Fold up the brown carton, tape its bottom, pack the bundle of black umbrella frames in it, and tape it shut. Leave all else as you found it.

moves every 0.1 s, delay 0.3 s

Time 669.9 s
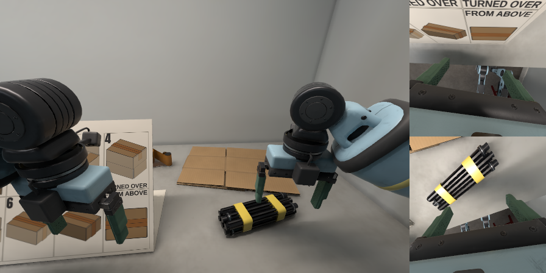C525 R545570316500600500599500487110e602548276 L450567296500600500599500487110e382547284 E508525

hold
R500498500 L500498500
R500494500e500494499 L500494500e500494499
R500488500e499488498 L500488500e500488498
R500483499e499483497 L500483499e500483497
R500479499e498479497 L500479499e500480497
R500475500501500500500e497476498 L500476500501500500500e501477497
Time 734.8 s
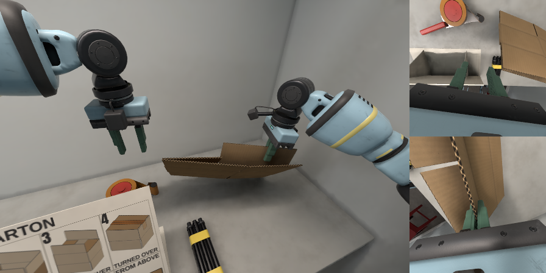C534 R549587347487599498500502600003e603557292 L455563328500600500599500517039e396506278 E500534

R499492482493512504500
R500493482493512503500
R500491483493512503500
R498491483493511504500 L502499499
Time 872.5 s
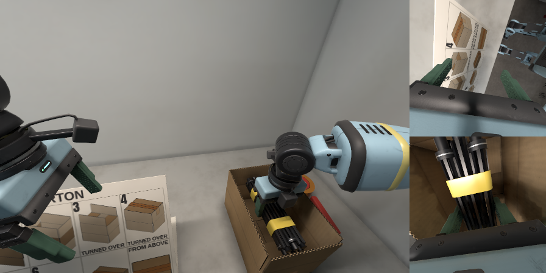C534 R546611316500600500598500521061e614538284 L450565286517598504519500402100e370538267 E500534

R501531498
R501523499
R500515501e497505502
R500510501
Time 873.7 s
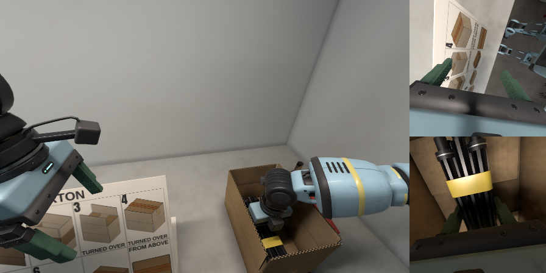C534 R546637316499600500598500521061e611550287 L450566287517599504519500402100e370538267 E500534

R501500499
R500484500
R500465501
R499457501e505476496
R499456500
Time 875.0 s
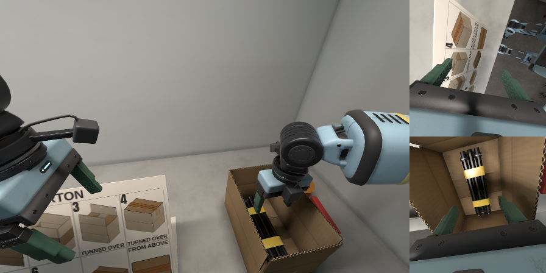C534 R546600315499600501598500521082e615532282 L450565286517598504519500402100e370538267 E500534

R500492512501486502500
R500496513502485502494 L503501500
R500500513501484502500 L517506500
R499499514501484502493 L532508501500500499500
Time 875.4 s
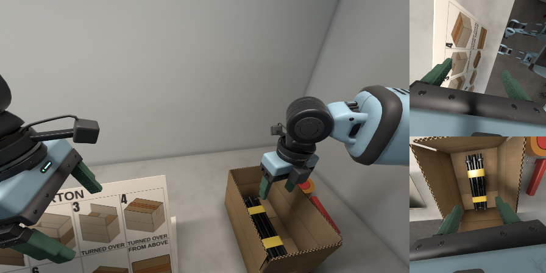C534 R547590317499600500596501529070e615528281 L450565286517599504519500402100e370537267 E500534

R500500514501484502500 L539510501500499498500
R500499514502484502494 L540510501
R500498513502484501500 L539509500501500498500
R500498513502485501493 L539509500501500498500
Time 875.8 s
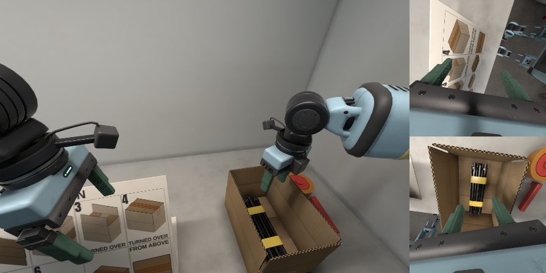C534 R546589324495600501584503554056e614530283 L457568287517598503519500402100e375538273 E500534

R500499513501485502500 L539509500500499498500e533497523
R500499513501484502494e497502503 L540509499
R500499513501484502500 L539509499500500498500
R500496514502484502493 L539509499501500498500
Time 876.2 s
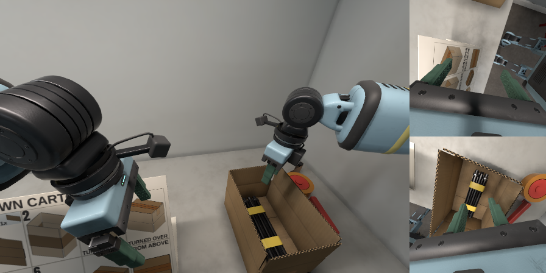C534 R546588330492600502569504572043e613532284 L474573287519598504520500402100e389538286 E500534

R500499513502484502500 L539511500
R500499513502484502494 L539509502500500499500
R500499513501484502500e494500504 L538508503
R500498513501484501493 L537508504
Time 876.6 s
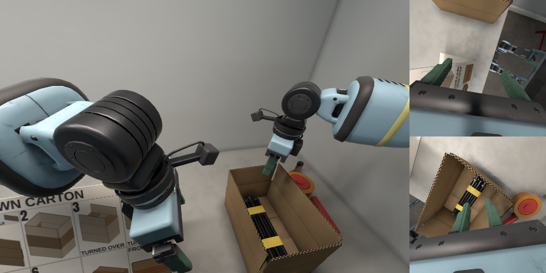C534 R546586336489599501549504587030e611533285 L492576287522598505521500402100e405536294 E500534

R500498513502485501500 L537508506500500500500
R501500513501485502494 L538509506500500501500
R501498513501484502500 L539508507500500502500
R500498513502484502496 L539509507500500502500
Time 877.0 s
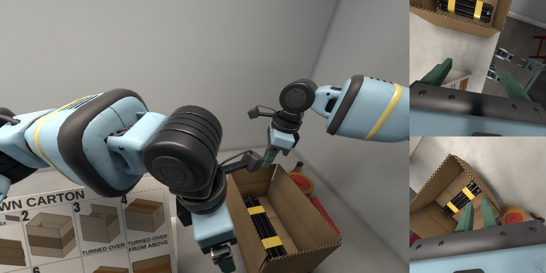C534 R546586341486599500529504596018e609534287 L507580288522597504521500402100e422538299 E500534

R499499513502484502500 L538508507500500501500
R499501512501485502495 L536508506500500501500e536499497
R500507511501487501500 L531512505500500501500
R500515508501490501500e495505503 L525517505500499501500
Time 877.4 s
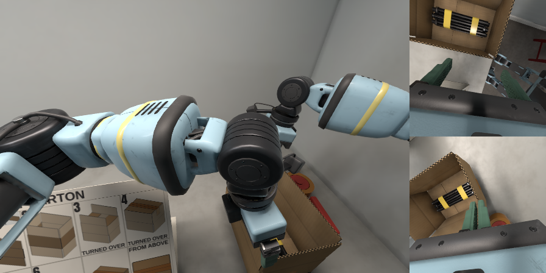C534 R546586348483599498502502600004e605536290 L526584291519598504521500402100e440539301 E500534

R499524506501494501500 L516525504
R500531504501497500500 L509530502
R500523501 L503521501
hold
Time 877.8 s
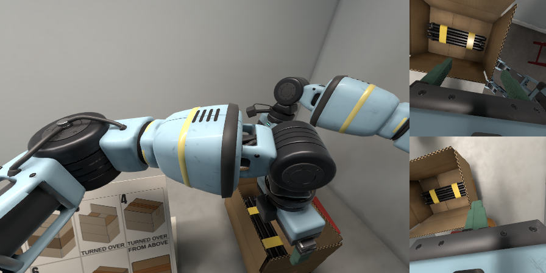C534 R546588352481598496481501598000e602538292 L540589294517599503521500402100e454540299 E500534

hold
hold
hold
hold
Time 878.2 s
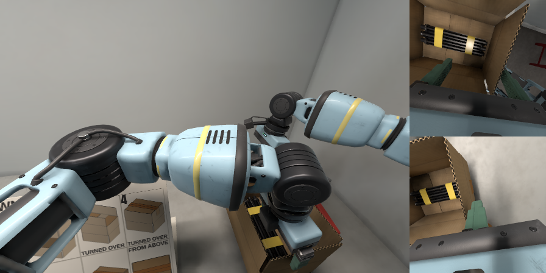C534 R546597353481598496479500598000e602542293 L542598294517599504521500402100e456545299 E500534

L501500500
hold
L501500500
hold
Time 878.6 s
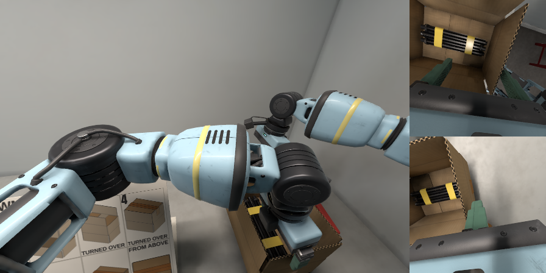C534 R546597353481598496479500598000e602542293 L542598294517598504521500402100e456545299 E500534

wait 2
R501500495 L499499505
R502500490 L498499510
R504501486 L497500512
R504502484 L497501512
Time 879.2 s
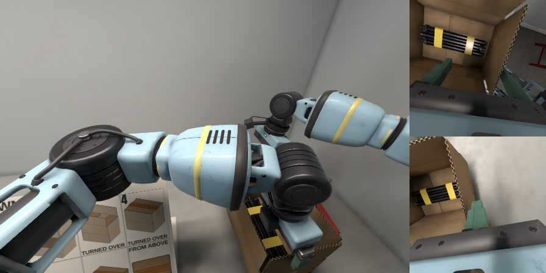C534 R546597353481598496479500598000e602542293 L543598294517598504521500402100e456545299 E500534

R504505484 L497502512
R504507485 L497502512
R503509486499500500500 L497503512
R503511487e509501494 L497503512
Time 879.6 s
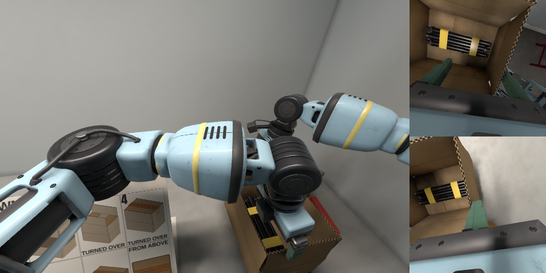C534 R547598347481598497479499598000e607542290 L542598299517598503521500402100e455545300 E500534

R503513488 L497504512
R503514489 L497504512
R502515491 L498505512
R502516492 L498506512
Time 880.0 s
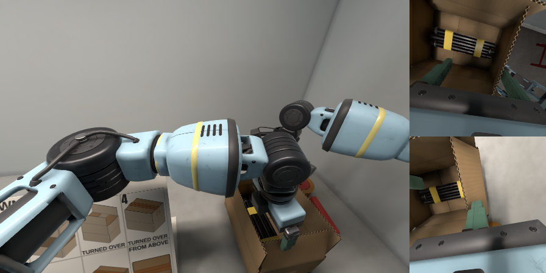C534 R549600342481598497479499598000e612543287 L541599303517598503521499402101e454546300 E500534

R502517493 L498507512
R501517495 L498508511
R501516497 L498509510e500500500
R501516498 L498510509
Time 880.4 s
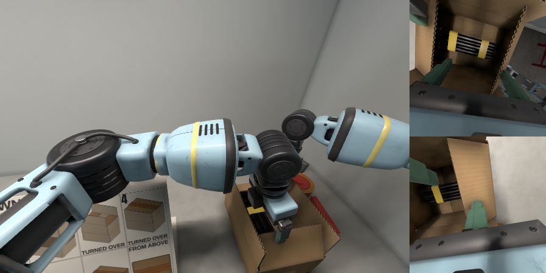C534 R549605337481598496479500598000e614545285 L540600307517598503521499402101e453548300 E500534

R501516500 L498511508
R500515501 L498512507
R500509502 L498512507
L498512506
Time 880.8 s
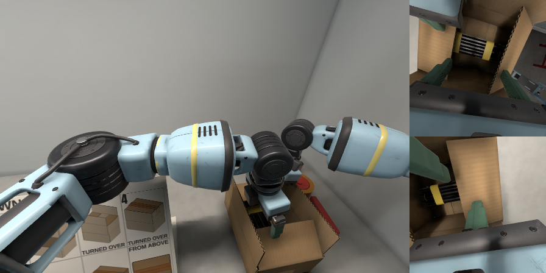C534 R550611335481598496479500598000e615547284 L539604311517598503521499402100e453549300 E500534

L498512505
L498512504501501501500
L498512504
L499513503
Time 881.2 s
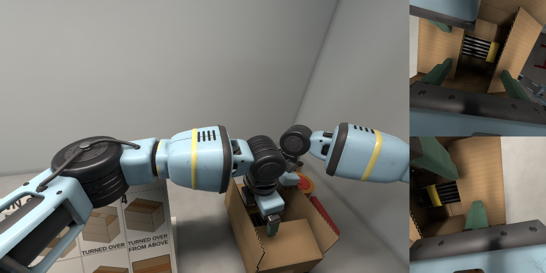C534 R550614335481598496479500598000e615549284 L538608313518598503522499402100e452551300 E500534

L499513503
L499511502
L499507502
R500502501
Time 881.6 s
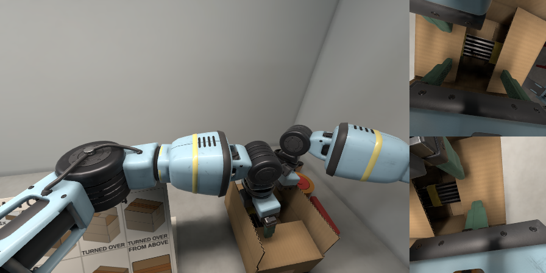C534 R550614335481598496479500598000e615549284 L538613315517598503521499402100e453554300 E500534

hold
R500501501
R500498501
R499481501
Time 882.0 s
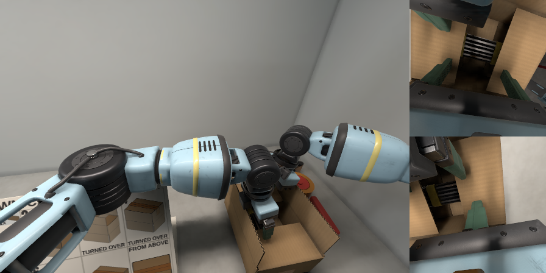C534 R550615335481598496479500598000e615549284 L538615315517598503521499402100e453555300 E500534

R499463501e501481499
R499455501
R501456499500500500514
R508462498500500501512
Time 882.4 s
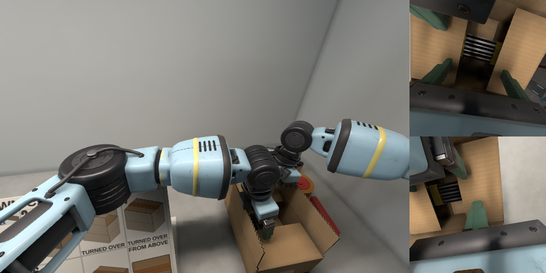C534 R550609335481598496479500598000e615548284 L538615315517599503521499402100e453555300 E500534

R517471497499500501536
R529482495499501502500e517493483
R538490494499501502540
R538497493499501503534 L499503501
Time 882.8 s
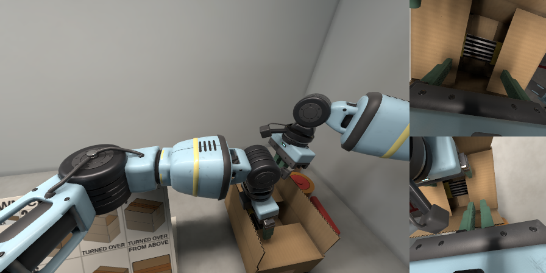C534 R552591334480598496479499598012e617540282 L538615315517598503521499402100e453555300 E500534

R531505493
R516519495500501501500
R502530498
R496522499
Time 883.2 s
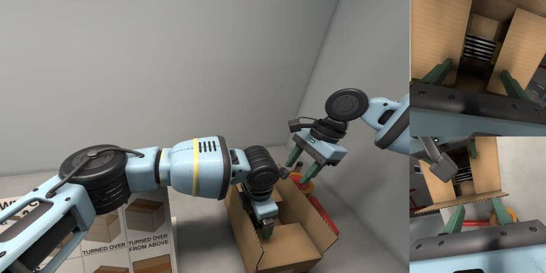C534 R567588332477597496481500598060e625540274 L538616315517598503521500402100e453555300 E500534

R493508500
R490502499499500501500
R488502498499500503500e498498503
R487502498500500504500
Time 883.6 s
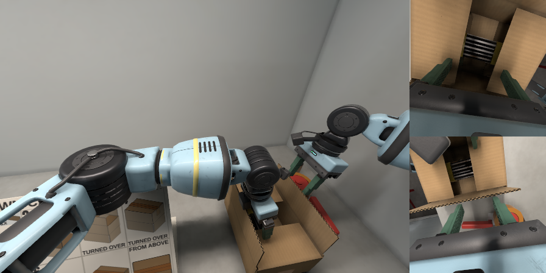C534 R569597331476597496481500598060e628544271 L538616315517598503521500402100e453556300 E500534

R486503498499499504500
R486503498499499504500
R486505498499500504500
R486506498499500504500
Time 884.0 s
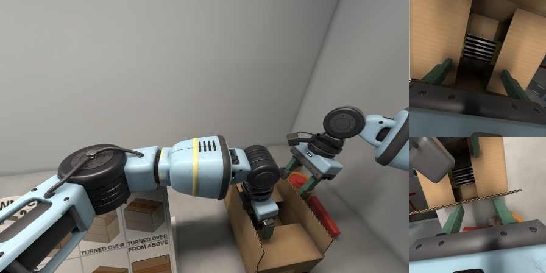C534 R564597329472596495482500598060e627543272 L538615315517599503521500402100e453555300 E500534

R486508498499500503500
R487509498499500503500
R488510498499500504500
R489511498499500504500
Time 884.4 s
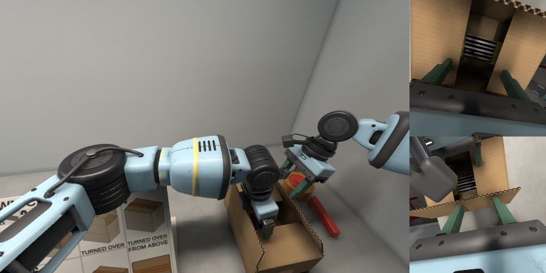C534 R559599329468594494481500598060e627545273 L538615315517599503521500402100e453555300 E500534

R490512498499500504500
R491513498499500503500
R492514498500500503500
R493513499500500503500
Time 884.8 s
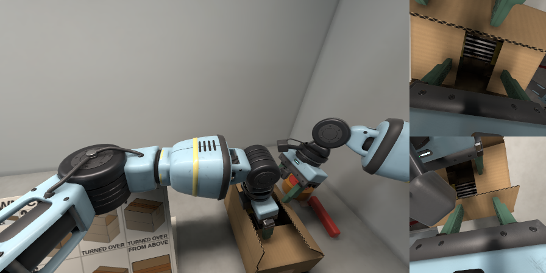C534 R554602328463592493481500598060e626547274 L538615315517599503521500402100e453555300 E500534

R495513499499500503500
R496512499499500503500
R496513499499500503500
R497514499e499503501
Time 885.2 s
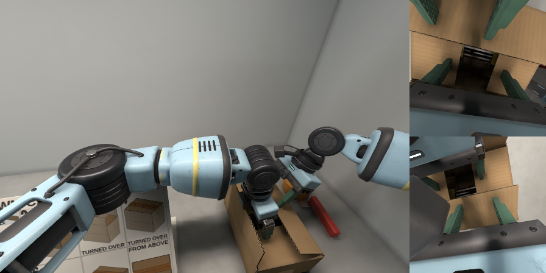C534 R551607327458590492481500598060e626550274 L538615315517599503521500402100e453555300 E500534

R497513500
R498509500
R499505500
hold
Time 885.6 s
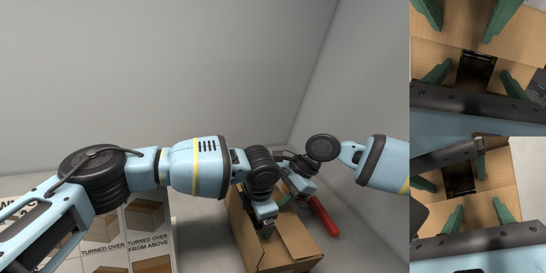C534 R550611327455589491481500598060e626552274 L538615315517599503521500402100e453555300 E500534

hold
L500483501500500500496
L501464502500500500492e500478501
L502455501
L503456500500500500495
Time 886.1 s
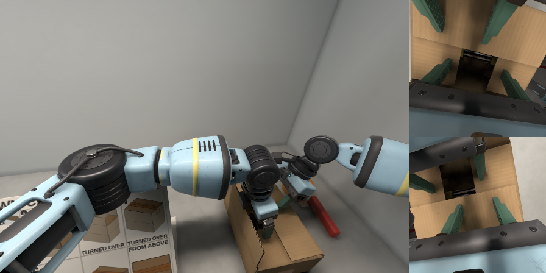C534 R550612327455589492481500598060e625552275 L538615315517599503521500402100e453555300 E500534

L502464498501497499500
L500473496501493498495
L496484493502489497500
L494493490503486496496e488491501
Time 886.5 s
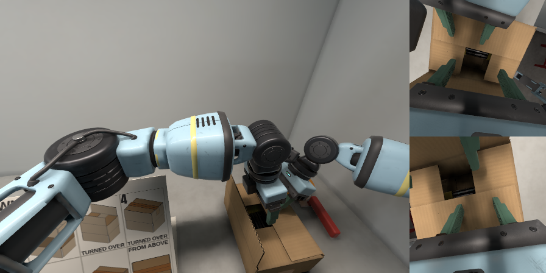C534 R550612327455589491481500598060e625552275 L538597315517599504521500402087e453545300 E500534

L494497489503485496500
L493497489503484496495
L494499489503484496500
L494497490503484496495
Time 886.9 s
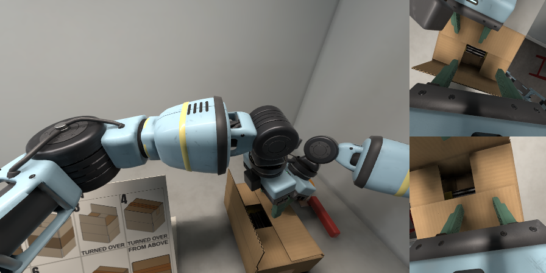C534 R550613327455589491481500598060e625552275 L537589312520597510536502407078e449541300 E500534

L494497490502484496500
L493497490503484496495e495492500
L493497490503484496500
L493497489503485496495
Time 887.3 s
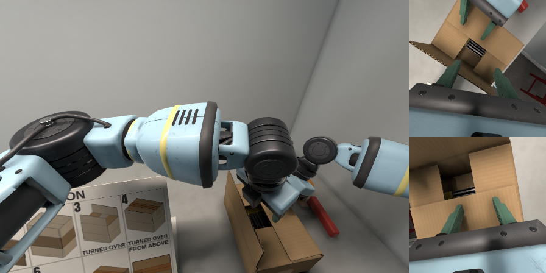C534 R550613327455589491481500598060e625553275 L535589307522595520558504419068e445539301 E500534

L493496490503485496500
L493498491503484496497
L494504492502486496500
L497512493502489497500
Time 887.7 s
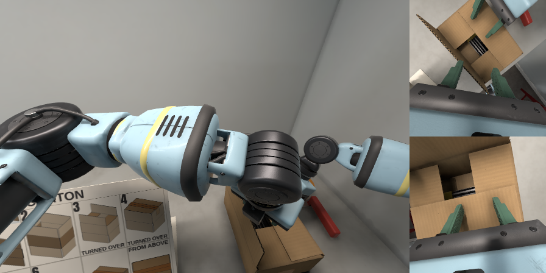C534 R550612327455589491481500598060e625552275 L532586302522593530576503435058e443535300 E500534

L501525496501494499500e507509501
L505533499500498500500
L506523501500499500500
L506508502
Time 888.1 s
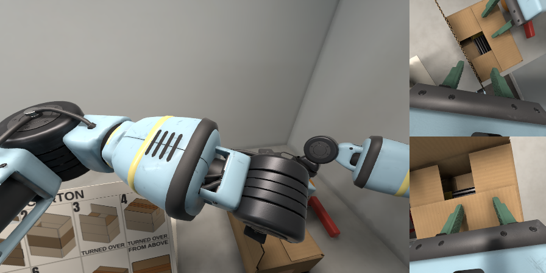C534 R550612327455589491481500598060e625552275 L529588299520590538588500453055e444536300 E500534

L508501502
L510500503
L512501503
L513502502
